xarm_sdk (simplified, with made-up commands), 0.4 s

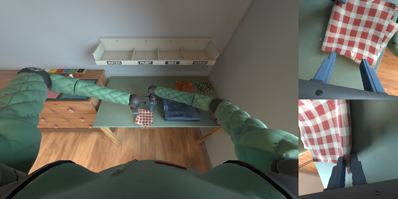R 644 -17 791, -47 7 -88, 88 1 -47, 12. L 587 97 859, 13 -7 -99, -99 1 -13, 47. Base. Head 0 52. Camera 141 1 1621, 61 0 -79, 0 -100 0
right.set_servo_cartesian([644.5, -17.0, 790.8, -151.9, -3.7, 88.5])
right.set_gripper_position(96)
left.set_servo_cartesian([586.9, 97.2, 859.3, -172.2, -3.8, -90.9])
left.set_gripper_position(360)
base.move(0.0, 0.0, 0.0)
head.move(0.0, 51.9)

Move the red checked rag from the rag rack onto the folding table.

right.set_servo_cartesian([644.4, -16.9, 790.9, -151.9, -3.7, 88.5])
right.set_gripper_position(55)
left.set_servo_cartesian([539.1, 81.3, 849.6, -156.9, -2.6, -95.2])
left.set_gripper_position(391)
